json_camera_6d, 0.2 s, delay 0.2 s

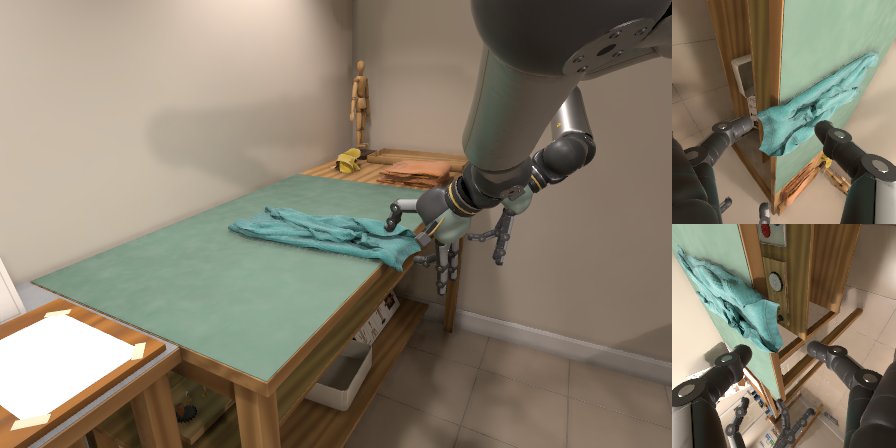R 284 0 896, -76 58 30, 60 80 -4, 52, tips 0 -40 145, 23 101 131, 0 30 146, -23 102 130. L 127 33 740, -42 46 78, -64 -76 10, 59, tips 0 39 145, 23 -103 129, 0 -38 147, -23 -102 130. Base. Camera 1207, -1 -93 -36
{"right": {"position": [0.284, 0.000, 0.896], "rotation": [0.259, -0.148, 0.954, 0.602, 0.798, -0.040], "gripper": 0.052, "thumb": [0.000, -0.040, 0.145], "index": [0.023, 0.101, 0.131], "middle": [0.000, 0.030, 0.146], "ring": [-0.023, 0.102, 0.130]}, "left": {"position": [0.127, 0.033, 0.740], "rotation": [-0.637, 0.464, -0.616, -0.645, -0.758, 0.096], "gripper": 0.059, "thumb": [0.000, 0.039, 0.145], "index": [0.023, -0.103, 0.129], "middle": [0.000, -0.038, 0.147], "ring": [-0.023, -0.102, 0.130]}, "base": [0.000, 0.000, 0.000]}

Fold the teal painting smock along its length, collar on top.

{"right": {"position": [0.274, 0.013, 0.903], "rotation": [0.224, -0.179, 0.958, 0.497, 0.867, 0.046], "gripper": 0.060, "thumb": [0.000, -0.040, 0.145], "index": [0.023, 0.102, 0.130], "middle": [0.000, 0.039, 0.147], "ring": [-0.023, 0.103, 0.129]}, "left": {"position": [0.156, 0.052, 0.768], "rotation": [-0.679, 0.437, -0.590, -0.533, -0.846, -0.012], "gripper": 0.060, "thumb": [0.000, 0.039, 0.145], "index": [0.023, -0.103, 0.128], "middle": [0.000, -0.038, 0.147], "ring": [-0.023, -0.102, 0.130]}, "base": [0.000, 0.000, 0.000]}
